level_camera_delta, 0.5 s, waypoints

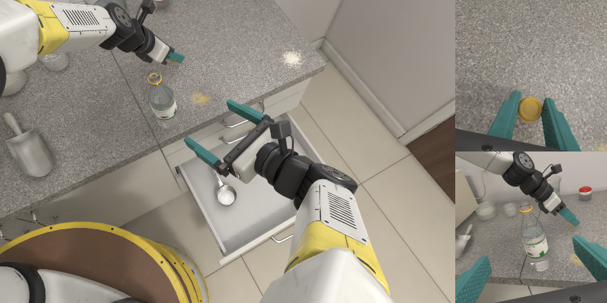R -14 516 267, -67 37 64, 69 0 72, 110. L -136 683 588, 38 82 43, 75 0 -67, 30. Camera 1150, 3 93 37, 100 -3 0

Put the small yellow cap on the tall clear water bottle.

R499501500 L482390441499506501470
